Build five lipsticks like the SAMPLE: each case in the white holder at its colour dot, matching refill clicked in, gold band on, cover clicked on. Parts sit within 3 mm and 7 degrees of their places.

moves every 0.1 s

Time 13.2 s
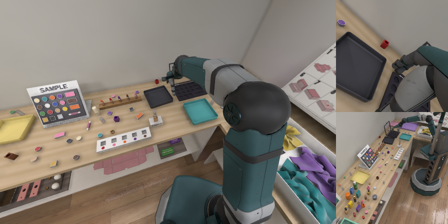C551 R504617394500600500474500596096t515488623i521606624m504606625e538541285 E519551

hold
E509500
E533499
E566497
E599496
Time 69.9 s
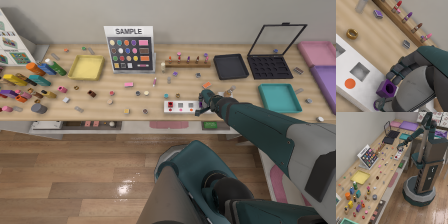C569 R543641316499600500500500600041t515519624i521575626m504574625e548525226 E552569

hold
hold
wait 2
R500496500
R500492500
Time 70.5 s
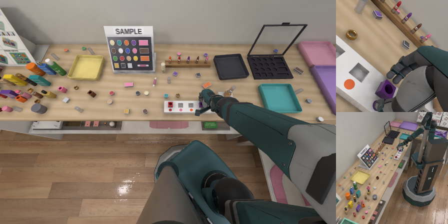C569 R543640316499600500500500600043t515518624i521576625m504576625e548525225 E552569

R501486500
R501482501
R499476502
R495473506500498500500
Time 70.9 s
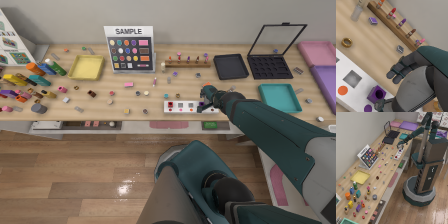C569 R543631317499600500500500600043t515518624i521576625m504576625e548525219 E552569

R484479514500495499500
R473489523500491499500
R464496529500489499500
R459499531500489499500
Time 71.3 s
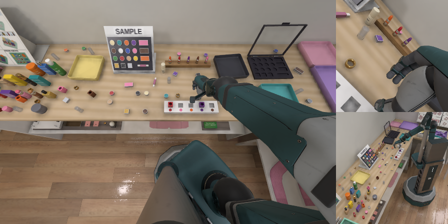C569 R532627327501600500487500599043t515518624i521576625m504576625e548525224 E552569

R456500530501489499500
R455500529501489499500
R453500525501489500500
R451500522501490500500
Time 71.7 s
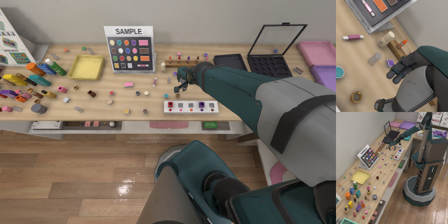C569 R514627338503600500471500596043t515518624i521576625m504576625e544527238 E552569

R450500520501490500500
R450500519501489499500
R449500515501489499500
R448499512501490500500
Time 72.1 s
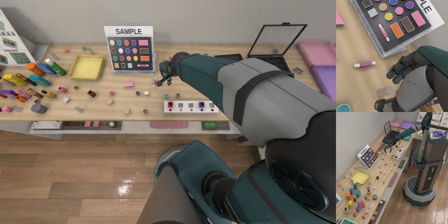C569 R494627346504600501457501590043t515518624i521576625m504576625e537530249 E552569

R447499510501491500500
R447500508501491500500
R447501505501490500500
R448502503501490500500
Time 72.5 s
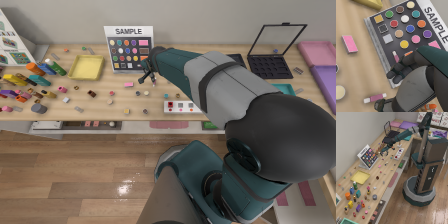C569 R473627350505600503445501583043t515518624i521576625m504576625e529535256 E552569

R448500502501491500500
R447498500501491500500
R447498498501491500500
R449499496501491500500
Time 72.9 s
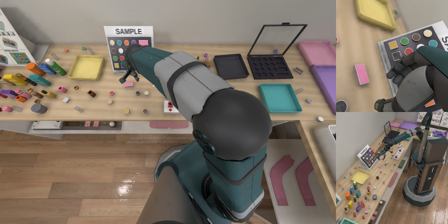C569 R451627350506600504434501575043t515518624i521576625m504576625e520541261 E552569

R448501495501491500500
R447501494501491500500
R447501491501492500500
R449500488501492500500
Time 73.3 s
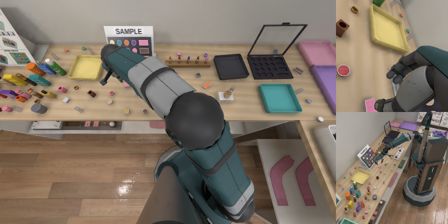C569 R430627348506600506425501567043t515518624i521576625m504576625e509549265 E552569

R449499486501492500500
R449500486501492500500
R450500485501492500500
R451500483501492500500
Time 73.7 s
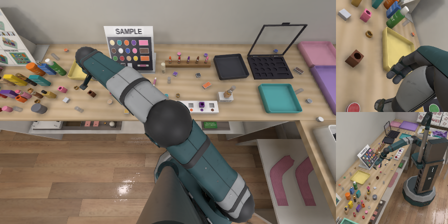C569 R409627342506600507418501557043t515518624i521576625m504576625e498559267 E552569

R453501481501492500500
R456505481501493501500
R463513484501494501500
R472522489501496501500
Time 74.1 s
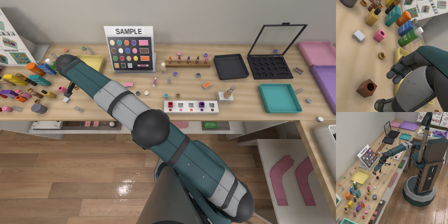C569 R392630336505599509413500549043t515518624i521576625m504576625e488571267 E552569

R484526494
R494526497500499500500
R499522499
R499517499
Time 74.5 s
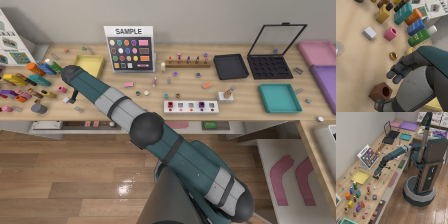C569 R389641335505599509412501548043t515518624i521576625m504576625e485578267 E552569

R500510500
R501505500
R501502500
hold
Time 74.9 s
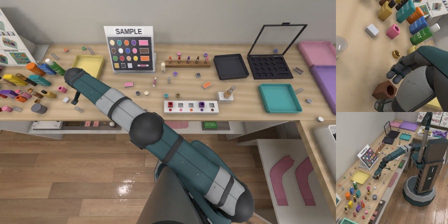C569 R390643335505599509412500548043t515518624i521576625m504576625e485578267 E552569

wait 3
Rt500507500i500495500m500496500
hold
Ri500495500m500496500
Rt500505500i500495500m500496500
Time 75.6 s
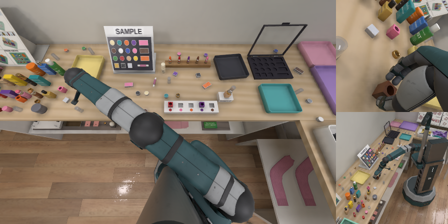C569 R390643335505599509412500548032t515524624i521571625m504572625e485578267 E552569

Rt500504500i500495500m500496500
Rt500504500i500495500m500496500
Rt500504500i500495500m500496500
Rt500505500i500494500m500496500
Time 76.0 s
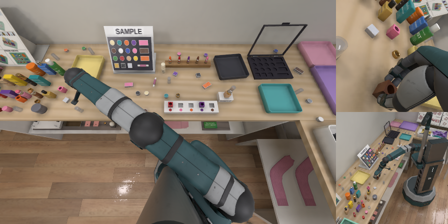C569 R390643335505599509412500548024t515528625i521566626m505567625e485578267 E552569

Rt500499500i500499500m500496501
Ri500500499m500495500
R500500500t500508498i500494498m500499499
Rt501516496i499490497m500499498
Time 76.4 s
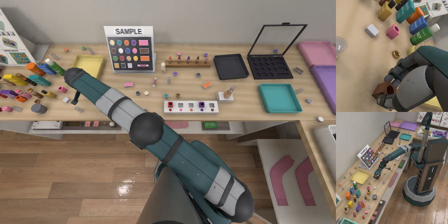C569 R389643335505599509412500548022t515527625i521564625m504564626e485578267 E552569

Rt501520494i499488497m500498498
Rt502518495m500496499
Rm500495498
R500498500i500487496
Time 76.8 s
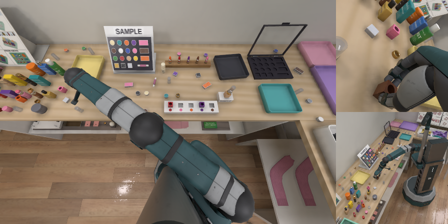C569 R389643335505599509412500548020t514530624i521564626m504565625e485578267 E552569

R500494500
R500490500
R501487500
R501483499
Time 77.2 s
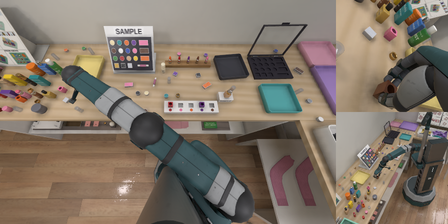C569 R389639335505599509412500548020t514529624i522564626m504565625e485578267 E552569

R501478499
R504475501
R510474504500501500500
R519477508500503500500
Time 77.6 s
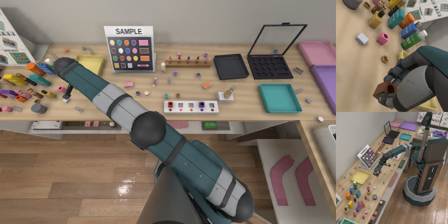C569 R391630335505599509412500548020t514529624i522564626m504565625e487574267 E552569

R529485512500504500500
R536493515500505500500
R540498516500506500500t504517495
R543499516500507500500
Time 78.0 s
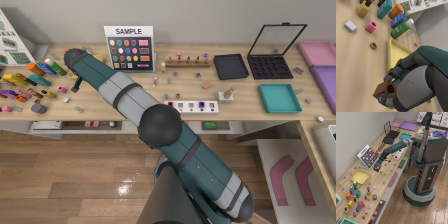C569 R405626341505599509416500554020t515529624i522564626m504565625e495562266 E552569

R545499517500507500500
R546499517500507499500
R545499515499507499500
R546499514499507499500
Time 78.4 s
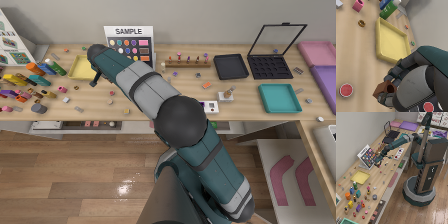C569 R424626347506600508422500562020t516529624i522564626m504565625e505552266 E552569

R547499513500507500500
R549500512500507500500
R549500511500507499500
R548499510500507499500
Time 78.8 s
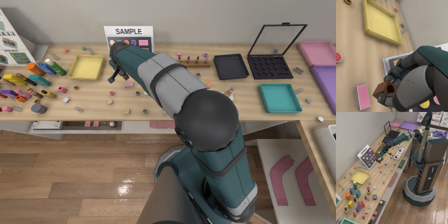C569 R443626352507600507429500570020t516529624i522564626m504565625e514545264 E552569

R548499507500507500500
R549499504500507500500
R548498503500507499500
R548498502499507499500
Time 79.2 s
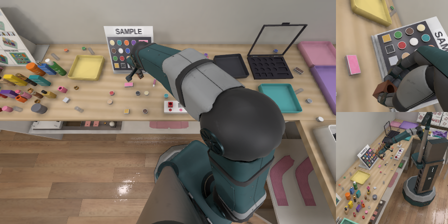C569 R463625354507599507436499577020t516529624i522564626m504565625e523539261 E552569

R548498500499508500500
R549499497500508500500
R549498496500507499500
R550499495500508499500
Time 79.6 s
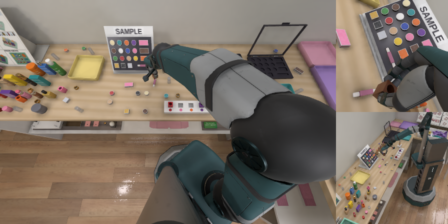C569 R482625352508599506445500584020t516529624i522564626m504565625e532534255 E552569

R550501494500508499500
R551502492500508499500
R551501490500509499500
R551500488500509499500
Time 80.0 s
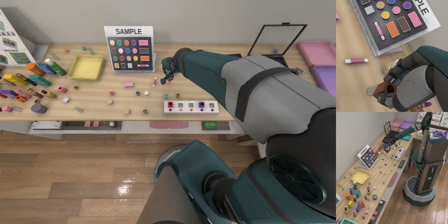C569 R503625349509599505456499590020t516529624i522564626m504565625e539530248 E552569

R549499487500509499500
R547499486499509499500t502517495i498487496m500497499
R546498484499509499500
R545498482500509499500
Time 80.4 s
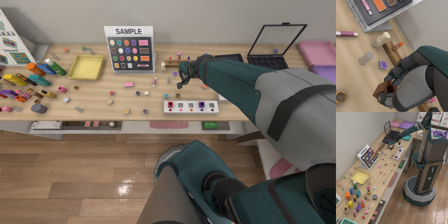C569 R522625342510599503468500595020t516529624i521564626m504565625e545527240 E552569

R543499479500509500500
R542500477500509500500
R541501474499509499500
R540501471499509499500
